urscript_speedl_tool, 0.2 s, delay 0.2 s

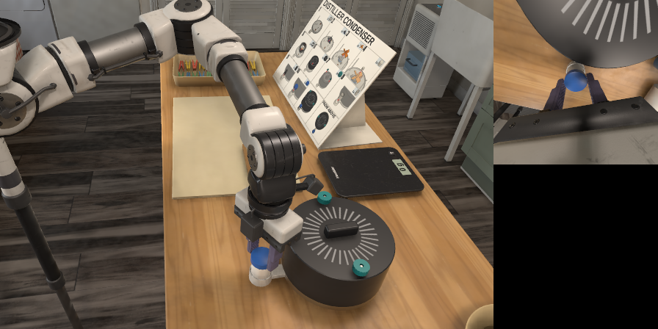R 57 565 445, 0 100 0, 66 0 -75, 40. Base. Camera 632, 3 63 77, 100 -5 0

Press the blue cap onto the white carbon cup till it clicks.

speedl(in_tool([0.001, -0.001, 0.026, 0.00, 0.00, 0.00]), a=5)
rq_move(184)
set_base([0.000, 0.000, 0.00])
